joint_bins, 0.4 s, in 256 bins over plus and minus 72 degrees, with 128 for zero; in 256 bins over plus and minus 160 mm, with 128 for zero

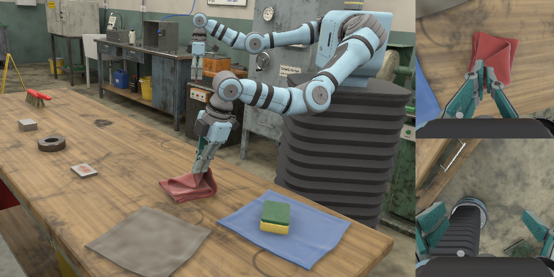R joints 70 0 46 0 -115 0, 553 -212 208, 0 0 -100, 0 -100 0, 120. L joints 41 35 60 36 -92 25, 499 447 90, 25 -8 -96, 63 -74 23, 4. Torso joints 420. Camera 462 1321 484, 2 -94 -34, -100 -4 5

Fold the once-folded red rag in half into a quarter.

128 128 128 128 128 128 255 130 125 115 127 146 103 7 128
